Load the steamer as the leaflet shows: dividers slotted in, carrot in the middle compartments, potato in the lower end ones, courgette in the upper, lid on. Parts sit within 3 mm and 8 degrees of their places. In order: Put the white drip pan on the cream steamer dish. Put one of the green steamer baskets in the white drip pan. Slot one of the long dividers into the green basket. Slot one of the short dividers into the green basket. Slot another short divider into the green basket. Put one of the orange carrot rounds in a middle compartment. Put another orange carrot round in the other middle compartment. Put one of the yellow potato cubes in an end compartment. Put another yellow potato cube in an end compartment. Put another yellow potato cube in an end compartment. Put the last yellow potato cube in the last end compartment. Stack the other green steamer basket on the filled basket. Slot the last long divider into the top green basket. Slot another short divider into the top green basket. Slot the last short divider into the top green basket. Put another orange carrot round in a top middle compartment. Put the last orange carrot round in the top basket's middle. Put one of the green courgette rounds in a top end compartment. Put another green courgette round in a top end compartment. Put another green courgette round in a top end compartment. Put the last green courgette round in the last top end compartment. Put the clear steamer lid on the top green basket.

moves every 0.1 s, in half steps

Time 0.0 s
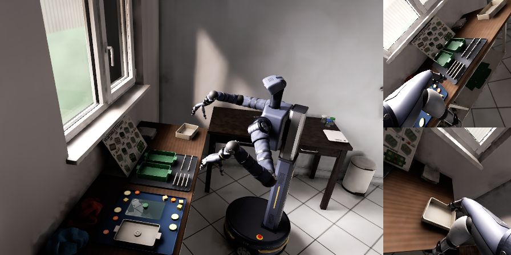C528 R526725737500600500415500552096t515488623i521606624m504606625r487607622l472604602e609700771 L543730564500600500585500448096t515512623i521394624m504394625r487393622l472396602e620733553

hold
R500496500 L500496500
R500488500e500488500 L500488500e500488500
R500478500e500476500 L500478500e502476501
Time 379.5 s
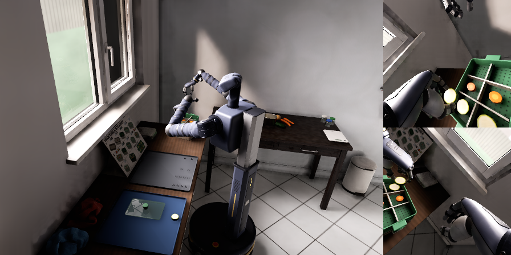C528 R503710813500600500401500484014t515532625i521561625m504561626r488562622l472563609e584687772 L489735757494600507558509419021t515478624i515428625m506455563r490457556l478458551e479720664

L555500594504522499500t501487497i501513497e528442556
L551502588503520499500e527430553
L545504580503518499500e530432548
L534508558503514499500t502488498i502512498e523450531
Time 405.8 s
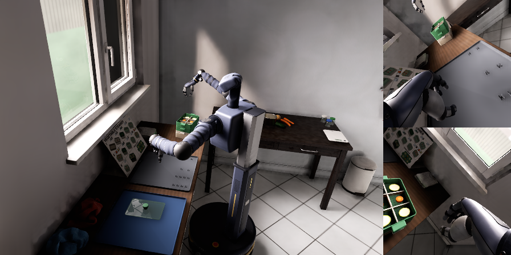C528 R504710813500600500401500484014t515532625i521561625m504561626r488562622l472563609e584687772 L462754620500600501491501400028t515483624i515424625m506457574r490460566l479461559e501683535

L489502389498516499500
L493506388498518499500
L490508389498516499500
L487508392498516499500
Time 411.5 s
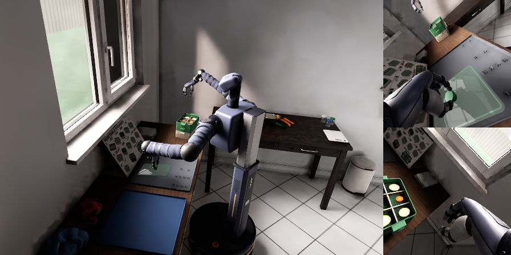C528 R503710813500600500401500484014t515532625i521561625m504561626r488562622l472563609e584687772 L455753606500600499490499401001t513464622i523443623m507455562r490457556l478458551e507682533

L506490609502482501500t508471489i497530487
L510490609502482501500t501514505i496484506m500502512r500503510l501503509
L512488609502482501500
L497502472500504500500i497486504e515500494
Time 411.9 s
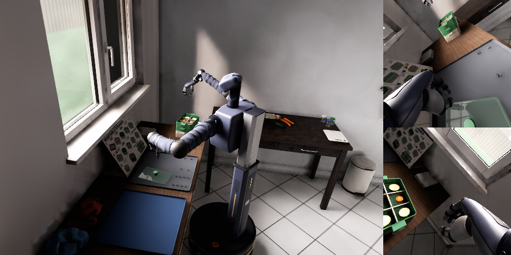C528 R503710813500600500401500484014t515532625i521561625m504561626r488562622l472563609e584687772 L457751627500600499500499400005t515467624i517437625m507457573r490460564l479461558e494682538

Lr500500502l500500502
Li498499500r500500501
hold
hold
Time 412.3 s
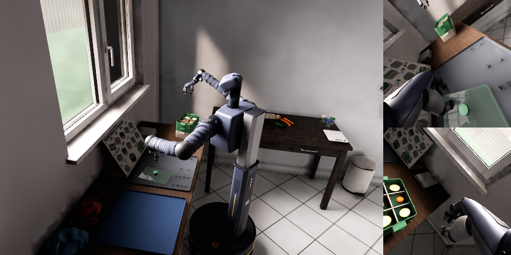C528 R504709812500600500401500484014t515532625i521561625m504561626r488562622l472563609e584686772 L456752617500600500496500400010t515471625i515435626m507457574r490460566l479461559e500682535

L498508493500512500500t500505500i500495500
L498516480500524500500t500510500i500490500
L497520472500530500500
L497524470500532500500
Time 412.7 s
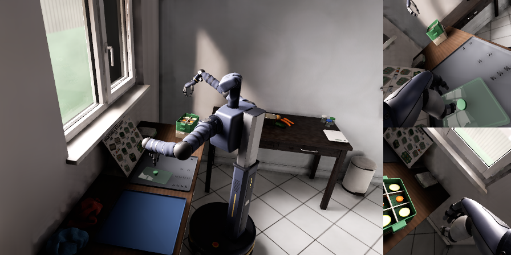C528 R504710813500600500401500484014t515532625i521561625m504561626r488562622l472563609e584687772 L455756613500600500478500402024t515480625i515426626m507457574r490460566l479461559e498683536

L496526473500534500500
L496526475498536499500
L496524473498534499500
L496522475500530500500
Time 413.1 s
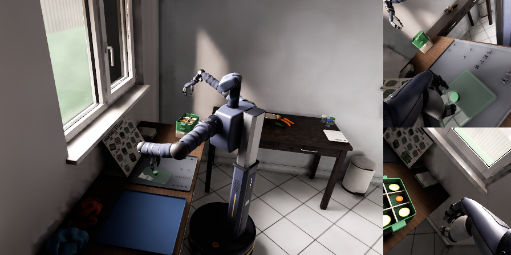C528 R503710813500600500401500484014t515532625i521561625m504561626r488562622l472563609e584687772 L454761608500600499456499410026t515481625i515425626m507457574r490460566l479461559e494684538

L496516480500522500500
L499510489500514500500
L501504496500508500500
L501500498
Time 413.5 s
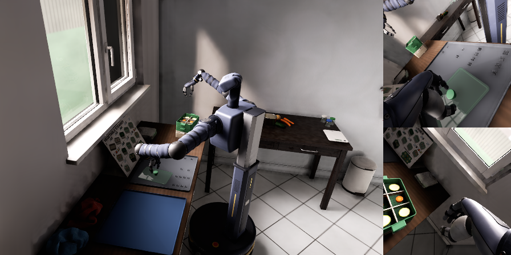C528 R503710813500600500401500484014t515532625i521561625m504561626r488562622l472563609e584687772 L454763605500600500445500416026t515481625i515425626m507457574r490460566l479461559e492685539

hold
hold
hold
L501508515
L503518528
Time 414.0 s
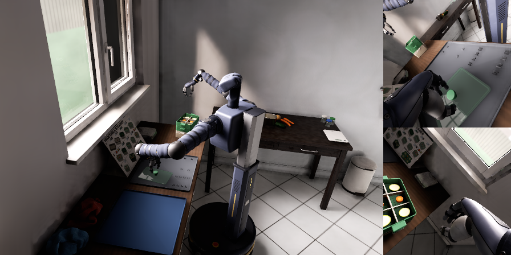C528 R504710813500600500401500484014t515532625i521561625m504561626r488562622l472563609e584687772 L454765607500600500446500416026t515481625i515425626m507457574r490460566l479461559e491685540

L501526528498500499500
L501530517
L500528506
L500524500
